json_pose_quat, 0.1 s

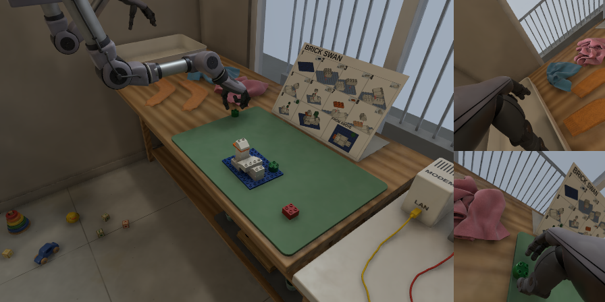R 526 -308 54, 0 0 -100, 94 -34 0, 44, tips 15 17 124, 23 76 125, 5 76 125, -11 40 66, -27 37 59. L 414 279 262, 0 0 -100, -100 0 0, 96, tips 15 12 123, 26 -105 124, 5 -106 125, -16 -106 122, -40 -102 103. Base. Camera -115 -1176 631, 46 66 -60, 82 -57 -1
{"right": {"position": [0.526, -0.308, 0.054], "rotation": [0.001, 0.819, 0.574, 0.000], "gripper": 0.044, "thumb": [0.015, 0.017, 0.124], "index": [0.023, 0.076, 0.125], "middle": [0.005, 0.076, 0.125], "ring": [-0.011, 0.040, 0.066], "little": [-0.027, 0.037, 0.059]}, "left": {"position": [0.414, 0.279, 0.262], "rotation": [0.000, 0.708, -0.706, 0.000], "gripper": 0.096, "thumb": [0.015, 0.012, 0.123], "index": [0.026, -0.105, 0.124], "middle": [0.005, -0.106, 0.125], "ring": [-0.016, -0.106, 0.122], "little": [-0.040, -0.102, 0.103]}, "base": [0.000, 0.000, 0.000]}

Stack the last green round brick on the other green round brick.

{"right": {"position": [0.526, -0.310, 0.041], "rotation": [0.002, 0.822, 0.570, 0.000], "index": [0.023, 0.077, 0.125]}}
